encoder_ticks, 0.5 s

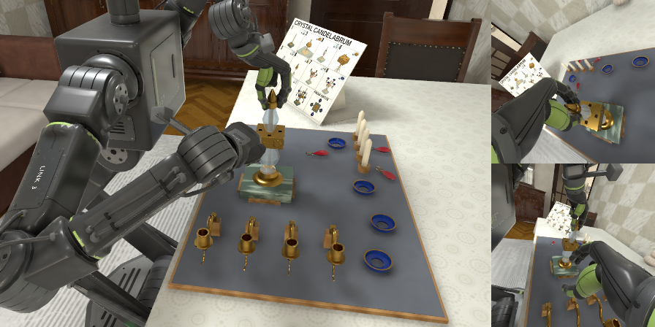R joints -3 65 17 131 123 -71 -18, 278 -195 214, -21 48 -85, 47 81 34, 53, tips 15 13 124, 24 80 126, 6 81 125, -10 40 66, -21 39 60. L joints 145 0 -113 115 112 -83 139, 344 4 252, 0 0 -100, -75 -66 0, 18, tips 15 -28 124, 24 -61 125, 6 -62 125, -10 -40 63, -21 -39 57. Torso joints 354. Base. Camera 397 -819 616, -11 83 -54, 99 14 1
2016,2791,2243,3542,3446,1238,1845,53,15,13,124,24,80,126,6,81,125,-10,40,66,-21,39,60,3695,2046,762,3356,3325,1108,3628,18,15,-28,124,24,-61,125,6,-62,125,-10,-40,63,-21,-39,57,354,0,0,2048

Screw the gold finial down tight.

2014,2790,2243,3542,3445,1237,1844,53,15,12,124,24,80,126,6,80,125,-10,40,65,-21,39,60,3661,2206,794,3509,3094,1260,3337,3,16,-45,120,23,-53,122,6,-53,122,-10,-41,58,-21,-40,53,355,0,0,2048
